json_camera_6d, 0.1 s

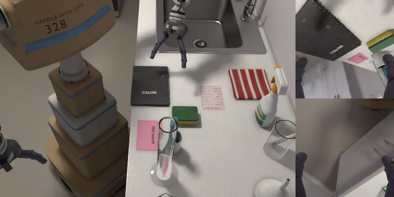R -330 201 741, 0 64 77, 72 -53 44, 126, tips 0 -74 146, 0 74 147. L 78 -151 1142, -21 95 23, 79 30 -54, 126, tips 0 75 146, 0 -74 147. Camera 1805, 0 -64 -77
{"right": {"position": [-0.330, 0.201, 0.741], "rotation": [-0.690, -0.558, 0.461, 0.724, -0.531, 0.440], "gripper": 0.126, "thumb": [0.000, -0.074, 0.146], "index": [0.000, 0.074, 0.147]}, "left": {"position": [0.078, -0.151, 1.142], "rotation": [0.582, -0.074, 0.810, 0.787, 0.304, -0.537], "gripper": 0.126, "thumb": [0.000, 0.075, 0.146], "index": [0.000, -0.074, 0.147]}}

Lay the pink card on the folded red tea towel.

{"right": {"position": [-0.330, 0.201, 0.741], "rotation": [-0.690, -0.558, 0.462, 0.724, -0.532, 0.439], "gripper": 0.126, "thumb": [0.000, -0.074, 0.146], "index": [0.000, 0.074, 0.147]}, "left": {"position": [0.067, -0.147, 1.133], "rotation": [0.558, -0.118, 0.821, 0.808, 0.304, -0.505], "gripper": 0.126, "thumb": [0.000, 0.075, 0.146], "index": [0.000, -0.074, 0.147]}}
